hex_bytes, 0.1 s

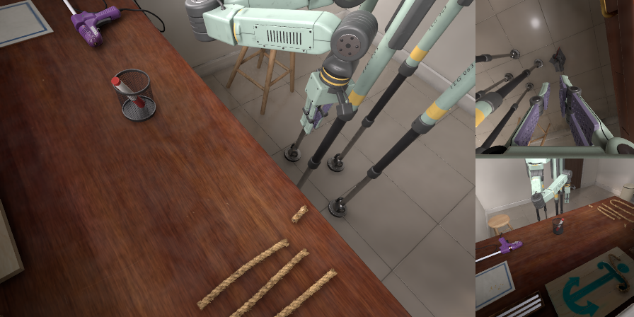R 244 535 464, 1 100 0, -96 1 -26, 16. Camera 1312, 8 84 54, 100 -10 0

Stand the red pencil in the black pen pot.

8188229208117FF835DD4
